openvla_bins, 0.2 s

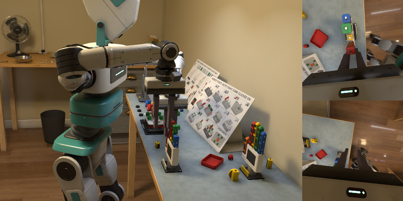R 39 84 1109, -5 95 32, -98 2 -19, 36. L 79 141 1388, -5 95 32, -98 2 -19, 21. Base. Camera 1553, 5 -95 -32

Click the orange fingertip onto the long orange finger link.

128 128 128 128 128 128 71 128 123 126 128 128 127 71 128 128 128
